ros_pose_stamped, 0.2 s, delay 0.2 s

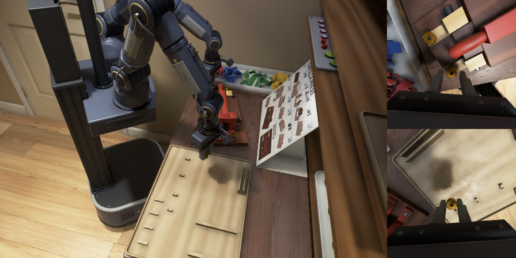R 227 -509 855, 0 0 -100, -92 -39 0, 23. L 441 -107 835, 1 0 -100, -83 -56 -1, 36. Base. Camera -89 -1067 1601, 31 65 -70, 92 -40 3
right_pose: {position: {x: 0.2268, y: -0.5090, z: 0.8551}, orientation: {x: 0.834, y: -0.551, z: -0.001, w: 0.001}}
right_gripper: {position: 0.0235}
left_pose: {position: {x: 0.4414, y: -0.1068, z: 0.8346}, orientation: {x: -0.884, y: 0.468, z: -0.002, w: 0.003}}
left_gripper: {position: 0.0357}
base: {forward: 0.0000, left: 0.0000, turn_left: 0.000}

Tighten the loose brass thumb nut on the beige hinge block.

right_pose: {position: {x: 0.3160, y: -0.4315, z: 0.8535}, orientation: {x: 0.917, y: -0.399, z: 0.000, w: -0.001}}
right_gripper: {position: 0.0004}
left_pose: {position: {x: 0.4417, y: -0.1065, z: 0.8192}, orientation: {x: -0.884, y: 0.468, z: -0.003, w: 0.002}}
